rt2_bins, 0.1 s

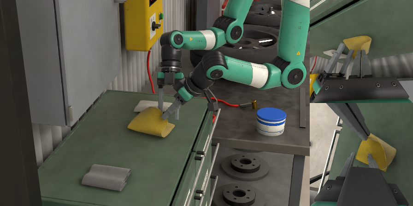R 344 114 982, 9 49 -87, 98 -19 0, 40. L 356 170 1013, 52 -36 -77, 57 82 0, 2. Base. Camera 463 1582 1693, -5 -91 -41, -100 6 -2

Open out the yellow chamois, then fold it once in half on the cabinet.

0 128 128 126 128 128 128 128 128 128 128 128 128 128 242 128 128 128
